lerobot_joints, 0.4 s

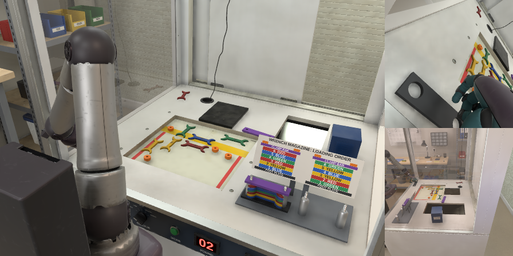R joints -35 23 28 120 -69 51 104, 349 283 23, 2 -21 -98, 100 8 0, 33, tips 16 14 108, 15 81 110, 7 44 74, -10 40 66, -21 39 60. Torso joints 605. Base. Camera -337 -417 693, 78 40 -49, 46 -89 1
{"j1.pos": -35.4, "j2.pos": 22.9, "j3.pos": 28.5, "j4.pos": 119.7, "j5.pos": -69.0, "j6.pos": 51.5, "j7.pos": 103.7, "grip.pos": 34, "thumb_x.pos": 15.9, "thumb_y.pos": 14.3, "thumb_z.pos": 108.0, "index_x.pos": 15.3, "index_y.pos": 80.7, "index_z.pos": 110.3, "middle_x.pos": 6.6, "middle_y.pos": 43.5, "middle_z.pos": 74.1, "ring_x.pos": -10.0, "ring_y.pos": 40.2, "ring_z.pos": 66.0, "little_x.pos": -21.1, "little_y.pos": 39.3, "little_z.pos": 59.8, "t1.pos": 604.7, "forward.pos": 0.0, "left.pos": 0.0, "turn_left.pos": 0.0}

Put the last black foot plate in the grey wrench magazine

{"j1.pos": -37.1, "j2.pos": 24.8, "j3.pos": 27.6, "j4.pos": 117.3, "j5.pos": -71.4, "j6.pos": 53.2, "j7.pos": 105.5, "grip.pos": 34, "thumb_x.pos": 15.4, "thumb_y.pos": 13.9, "thumb_z.pos": 108.4, "index_x.pos": 16.0, "index_y.pos": 79.4, "index_z.pos": 109.1, "middle_x.pos": 6.6, "middle_y.pos": 43.4, "middle_z.pos": 73.8, "ring_x.pos": -10.0, "ring_y.pos": 40.2, "ring_z.pos": 66.2, "little_x.pos": -21.5, "little_y.pos": 39.2, "little_z.pos": 59.2, "t1.pos": 604.8, "forward.pos": 0.1, "left.pos": 0.0, "turn_left.pos": 0.0}
